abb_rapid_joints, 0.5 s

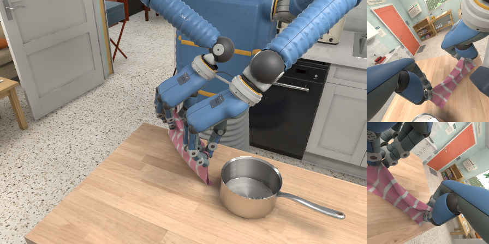R joints 111 -7 62 87 -88 -97 121, 603 31 100, -19 -22 -96, 76 -65 0, 0, tips 26 64 199, 36 85 201, 7 81 199, -22 81 194. L joints 125 31 33 89 -22 -28 -48, 751 209 138, 0 0 -100, -56 83 0, 0, tips 25 -62 198, 36 -84 201, 8 -81 199, -22 -81 194. Torso joints 330. Camera 1427 462 737, -74 -36 -57, -43 90 1
T_ROB_R: MoveAbsJ [110.6,-7.0,62.1,86.6,-88.1,-96.6,121.3], vmax, fine, tool0;
T_ROB_R: g_MoveTo 0.0;
T_ROB_R: Set_thumb [26.4,63.8,198.5];
T_ROB_R: Set_index [36.1,85.3,201.3];
T_ROB_R: Set_middle [7.1,80.6,199.3];
T_ROB_R: Set_ring [-22.1,81.1,193.9];
T_ROB_L: MoveAbsJ [125.4,31.3,32.6,88.7,-22.3,-28.1,-48.5], vmax, fine, tool0;
T_ROB_L: g_MoveTo 0.0;
T_ROB_L: Set_thumb [25.4,-62.2,198.4];
T_ROB_L: Set_index [36.4,-84.1,200.7];
T_ROB_L: Set_middle [7.6,-80.9,198.5];
T_ROB_L: Set_ring [-21.8,-81.0,193.9];
Set_torso [329.9];

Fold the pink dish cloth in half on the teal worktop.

T_ROB_R: MoveAbsJ [109.6,-6.2,60.5,86.2,-89.3,-95.1,120.6], vmax, fine, tool0;
T_ROB_R: g_MoveTo 0.2;
T_ROB_R: Set_thumb [30.2,97.6,185.0];
T_ROB_R: Set_index [35.2,61.9,192.1];
T_ROB_R: Set_middle [8.0,72.4,195.2];
T_ROB_R: Set_ring [-22.1,81.9,193.9];
T_ROB_L: MoveAbsJ [122.8,29.6,33.6,86.4,-21.9,-27.4,-48.7], vmax, fine, tool0;
T_ROB_L: Set_thumb [30.1,-96.6,184.6];
T_ROB_L: Set_index [35.5,-62.2,191.7];
T_ROB_L: Set_middle [8.0,-74.1,195.2];
T_ROB_L: Set_ring [-21.8,-81.7,193.9];
